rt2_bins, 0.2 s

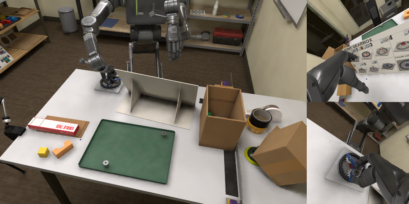R 515 -269 67, 0 1 -100, -92 39 1, 28, tips 15 25 124, 24 68 126, 6 69 125, -10 40 66, -22 39 60. L 621 83 305, 0 0 -100, -100 0 0, 96, tips 15 12 123, 21 -106 124, 4 -106 125, -13 -107 122, -28 -104 102. Base. Camera 1611 -104 871, -73 8 -67, 9 100 2

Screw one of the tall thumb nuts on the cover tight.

0 128 128 128 128 128 128 180 128 128 128 128 128 128 128 128 128 128 128 128 128 128 128 128 128 128 128 128 128 0 128 128 128 128 128 128 128 128 128 128 128 128 128 128 128 128 128 128
